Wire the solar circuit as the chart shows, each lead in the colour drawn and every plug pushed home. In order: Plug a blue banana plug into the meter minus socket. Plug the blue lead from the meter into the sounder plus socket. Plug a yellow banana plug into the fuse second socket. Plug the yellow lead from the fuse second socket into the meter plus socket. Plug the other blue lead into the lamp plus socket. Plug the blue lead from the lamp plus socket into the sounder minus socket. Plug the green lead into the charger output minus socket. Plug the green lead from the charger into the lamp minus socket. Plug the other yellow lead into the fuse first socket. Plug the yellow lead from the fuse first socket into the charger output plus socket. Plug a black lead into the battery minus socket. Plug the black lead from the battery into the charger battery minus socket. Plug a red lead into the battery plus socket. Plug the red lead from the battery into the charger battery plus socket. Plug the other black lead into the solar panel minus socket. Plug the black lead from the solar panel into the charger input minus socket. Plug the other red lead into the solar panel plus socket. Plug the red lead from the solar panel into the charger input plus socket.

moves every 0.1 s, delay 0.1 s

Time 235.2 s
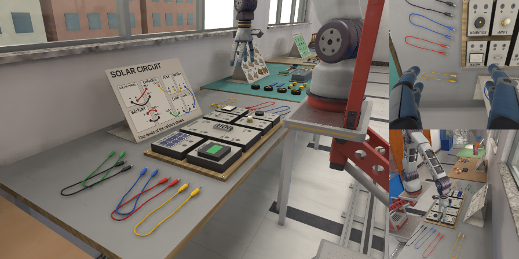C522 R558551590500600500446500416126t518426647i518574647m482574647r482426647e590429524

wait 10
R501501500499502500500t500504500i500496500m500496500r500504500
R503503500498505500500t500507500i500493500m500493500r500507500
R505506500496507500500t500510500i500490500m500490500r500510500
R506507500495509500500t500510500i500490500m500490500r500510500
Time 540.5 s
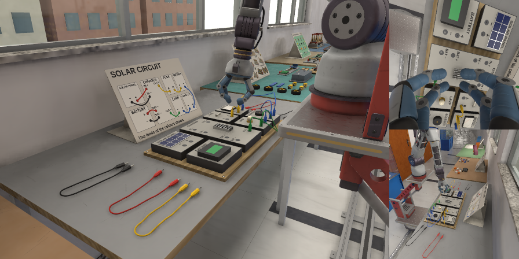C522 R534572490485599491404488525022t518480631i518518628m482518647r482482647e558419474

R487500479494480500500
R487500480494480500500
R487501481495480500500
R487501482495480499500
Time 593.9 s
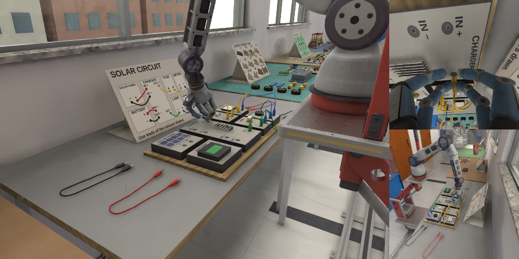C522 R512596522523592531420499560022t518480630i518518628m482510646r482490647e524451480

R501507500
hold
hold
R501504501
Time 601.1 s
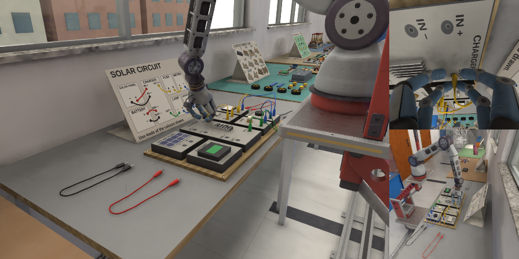C522 R512598522523592532420499560022t518480630i518518628m482511647r482489647e524452480

Rm500488497r500512497
R500503500m500484493r500515493
hold
Rm500504500r500492500
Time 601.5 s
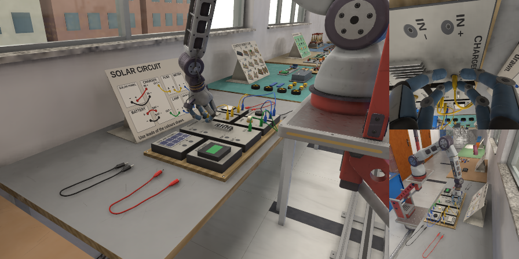C522 R513598522523592531420499560022t518481631i518518628m482511648r482490647e524452481

Rm500508501
Rm500511501r500492500
Rm500508501r500493500
Rm500501499r500498500
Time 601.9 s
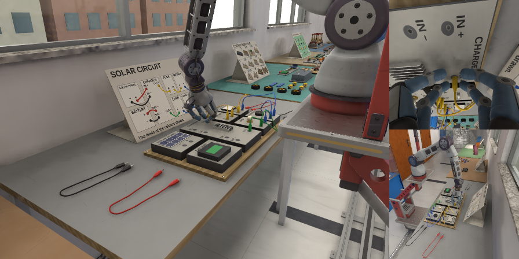C522 R512599522523592531420500560022t518480630i518518628m482521649r482482647e524453481

Rm500497498
Rr500501499
hold
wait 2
R499496499
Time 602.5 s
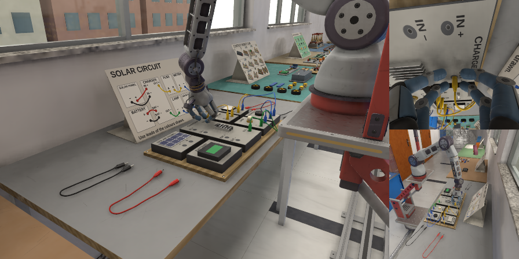C522 R512599522523592531420499560022t518480631i518518628m482518647r482482646e524453481

R498490499
R498484498
R498479498500500501500
R498473497500500503500
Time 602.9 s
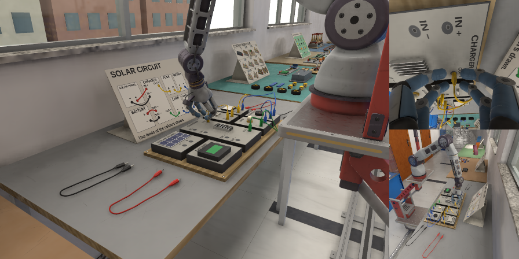C522 R512593521522593531420499560022t518480630i518518628m482518647r482482646e526448479

R499468499500500506500
R501470500500500510500
R504475500500500514500
R505479497499500515500
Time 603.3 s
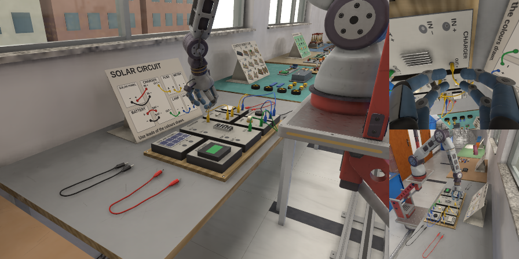C522 R511581521510595531421488560022t518480630i518518628m482518647r482482646e534436475

R505481496498499515500
R506482496497500515500
R507482497495500515500
R507481497494501516500
